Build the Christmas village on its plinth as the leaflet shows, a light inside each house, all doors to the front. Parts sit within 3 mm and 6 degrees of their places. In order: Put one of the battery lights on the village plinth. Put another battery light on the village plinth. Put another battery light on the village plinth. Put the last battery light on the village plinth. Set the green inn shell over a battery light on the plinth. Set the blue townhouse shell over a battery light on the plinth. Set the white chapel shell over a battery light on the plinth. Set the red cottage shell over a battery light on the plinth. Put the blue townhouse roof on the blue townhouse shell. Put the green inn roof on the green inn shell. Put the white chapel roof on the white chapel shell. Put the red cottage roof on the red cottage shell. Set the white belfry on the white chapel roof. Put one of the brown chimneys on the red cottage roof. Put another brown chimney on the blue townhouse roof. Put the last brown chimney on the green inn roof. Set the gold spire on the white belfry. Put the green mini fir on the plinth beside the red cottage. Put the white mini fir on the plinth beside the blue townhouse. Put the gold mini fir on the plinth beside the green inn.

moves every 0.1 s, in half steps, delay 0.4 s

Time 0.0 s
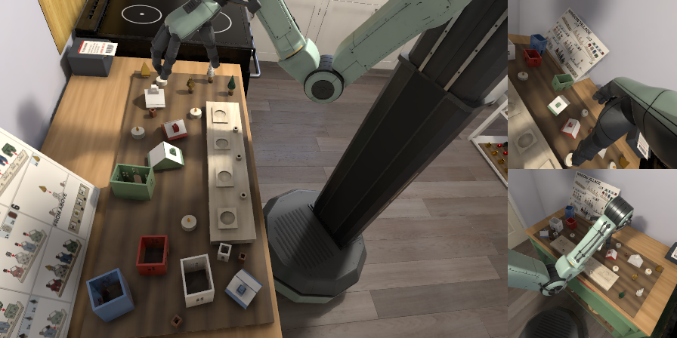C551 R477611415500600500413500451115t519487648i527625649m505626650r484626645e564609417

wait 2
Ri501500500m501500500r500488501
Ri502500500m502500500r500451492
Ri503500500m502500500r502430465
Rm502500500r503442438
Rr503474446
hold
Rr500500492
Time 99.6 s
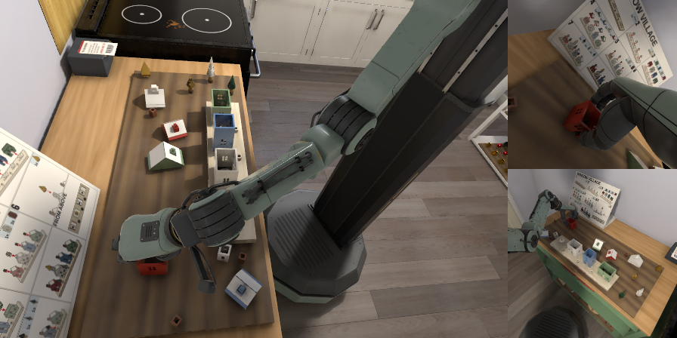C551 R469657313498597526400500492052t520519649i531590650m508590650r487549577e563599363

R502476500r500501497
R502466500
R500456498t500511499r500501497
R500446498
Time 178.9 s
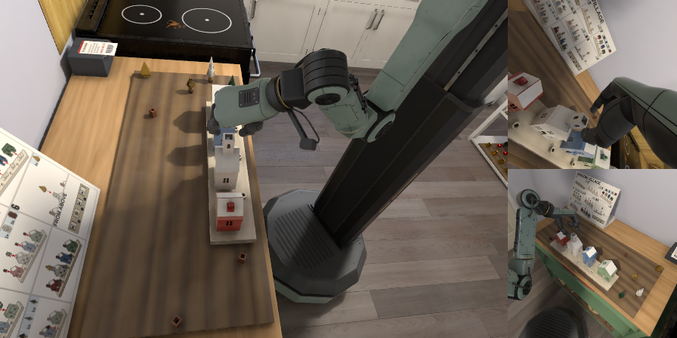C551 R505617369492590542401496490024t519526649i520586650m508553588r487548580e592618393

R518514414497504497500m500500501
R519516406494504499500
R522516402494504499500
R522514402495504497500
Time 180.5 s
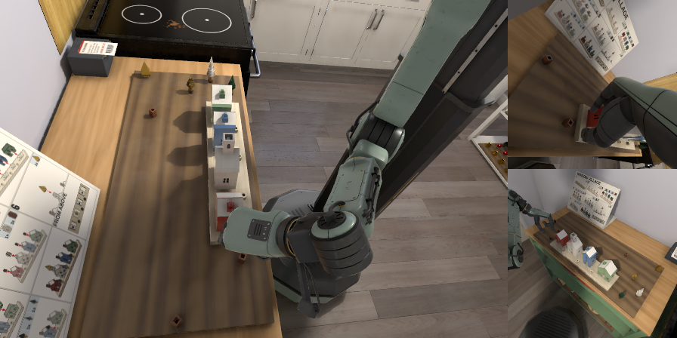C551 R517649315509594534404500527024t519526649i520586650m508553589r487548580e585609365

R500528498
R502518500
R502508500
hold
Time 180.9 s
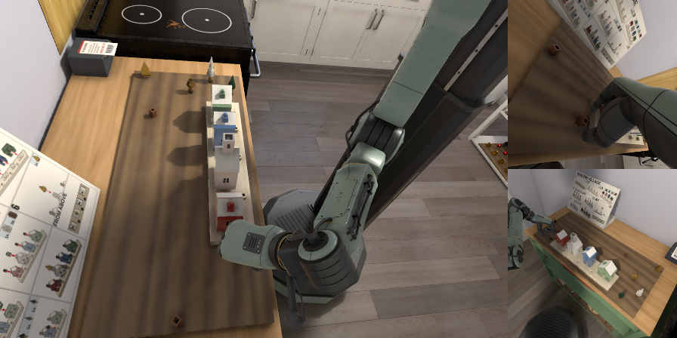C551 R517660315510594533405500530024t519526649i520586650m508553589r487548580e585609365

R500500500
hold
hold
R500500500t500503500i500496500
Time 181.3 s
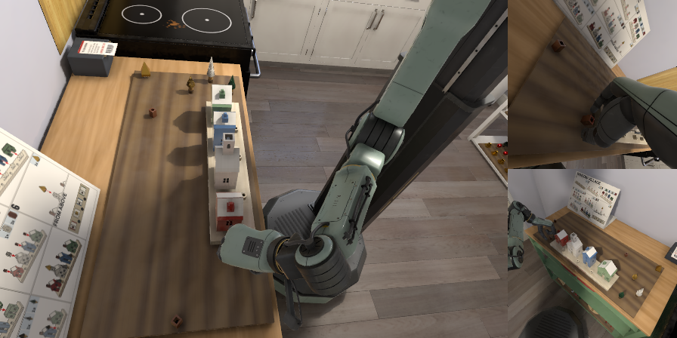C551 R517663315510594532404500530024t519526649i520586650m508553589r487548580e585609366

Rt500505500i500494500
Ri500494500
Rt500504500i500494500
Rt500504500i501494500
Rt500504500i501494500
Rt500504500i501494500
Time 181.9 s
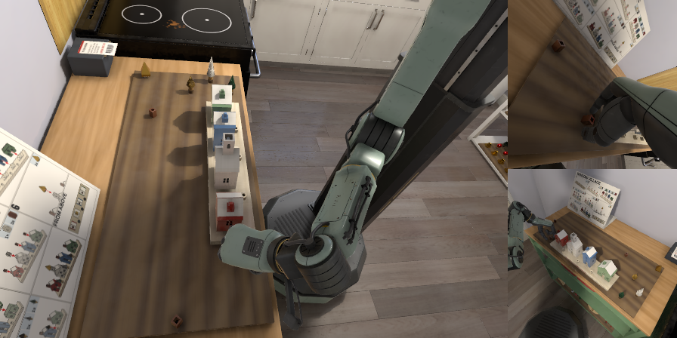C551 R517663315510594532404500530017t519530649i520581650m508553589r487548580e585609366

Rt500504500i500494500
Rt500504500i500494500
Rt500504500i501494500
Rt500501500i500497499
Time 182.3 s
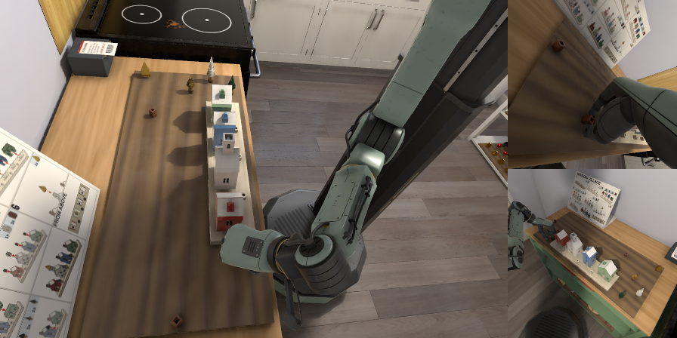C551 R517663315510594532404500530009t519535649i521574651m508553590r487548580e585609366

Rt500504499i501494498m500500499r500500499
Rt501506498i501493497m500499496r500500496
Rt501507498
Rt501508498i501493498m500500496r500500496
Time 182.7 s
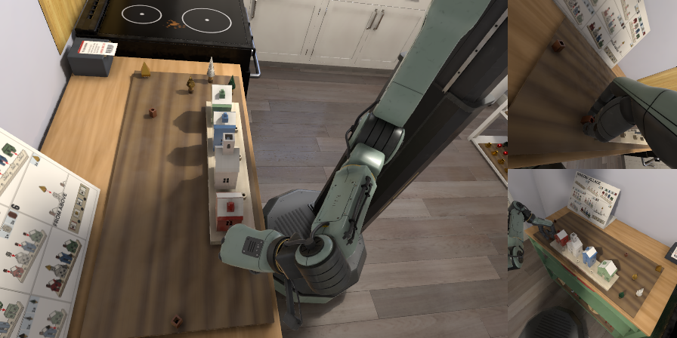C551 R517663315510594532404500530005t519537649i521569651m508553590r487548580e585609366

Rm500500496r500500497
Rm500500496r500500497
Rm500500496r500501497
hold
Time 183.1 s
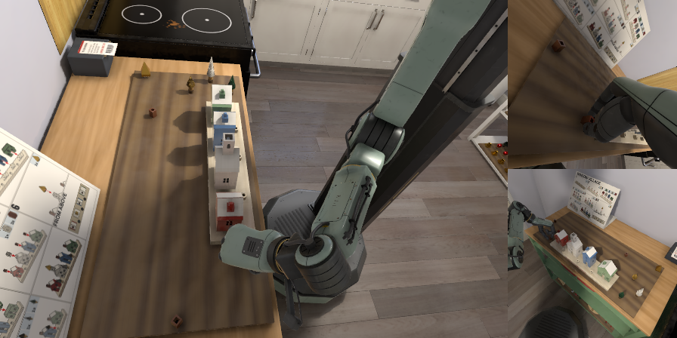C551 R517663315510594532404500530004t519538649i522569650m508552586r487549575e585609366

R500498500m500500497r500501497
R500492500
R498486498m500501498r500501498
R498478498
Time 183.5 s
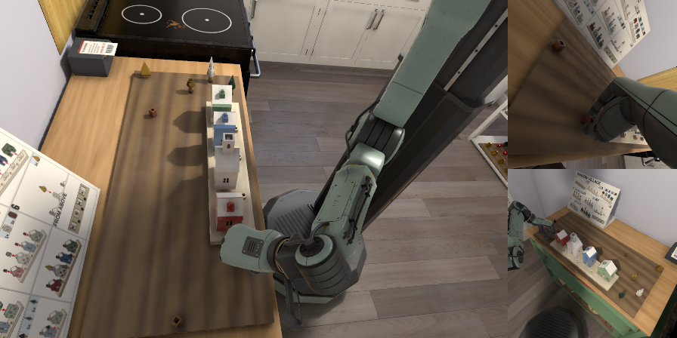C551 R517663315510594532404500530004t519538649i522569650m508552581r487549572e585609366

R500468498
R502456500502498500500
R502444502502494500500
R497434505500490500500
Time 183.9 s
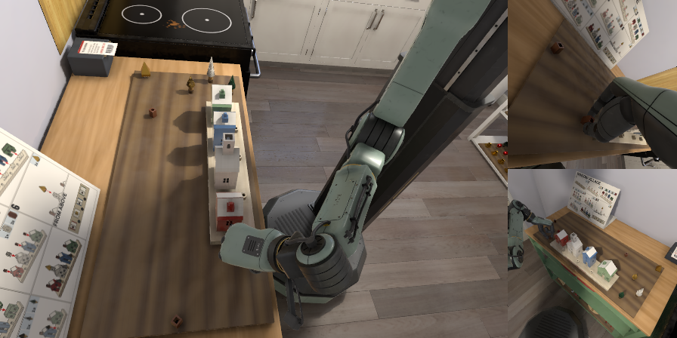C551 R517660315510594532404500530004t519538649i522569650m508553578r487551569e585609365

R494430509500482500500
R491432510500474500500
R488434518502472498500
R484436535502470498500
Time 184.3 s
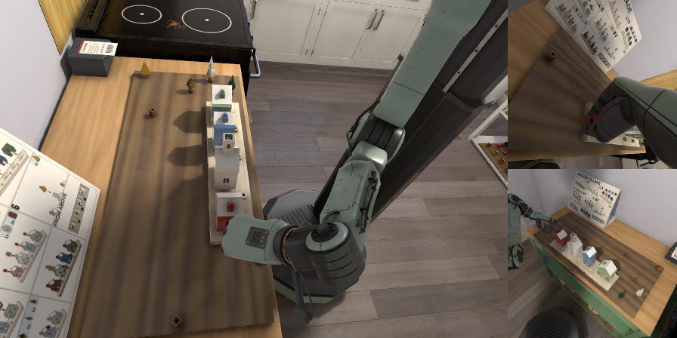C551 R517648315508594533403499525004t519538649i522569650m508553578r487551569e585609366

R480442551500474500500
R478458559500480500500
R478476561502488500500
R479490555502492500500
